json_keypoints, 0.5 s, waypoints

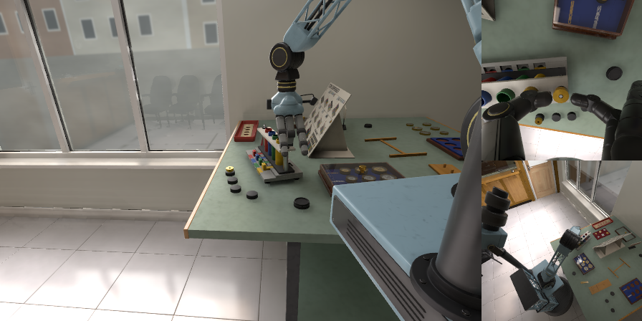R 625 193 142, 0 0 -100, -100 5 0, 30, tips 0 -28 158, 30 123 159, 0 25 160, -30 124 158. Base. Camera -233 431 441, 92 -9 -38, -11 -99 -5
{"arm": {"points": [625.4, 193.5, 262.2, 650.5, 192.0, 142.2, 600.2, 194.6, 142.2], "thumb": [0.0, -28.2, 157.8], "index": [30.3, 123.1, 158.5], "middle": [0.0, 25.5, 159.9], "ring": [-30.3, 124.2, 157.5]}, "base": [0.0, 0.0, 0.000]}

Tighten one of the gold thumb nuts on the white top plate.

{"arm": {"points": [625.7, 192.3, 261.9, 649.6, 199.1, 141.9, 601.1, 185.5, 142.0], "thumb": [0.0, -28.0, 157.9], "index": [30.3, 125.4, 156.2], "middle": [0.0, 24.7, 159.8], "ring": [-30.3, 124.5, 157.2]}}
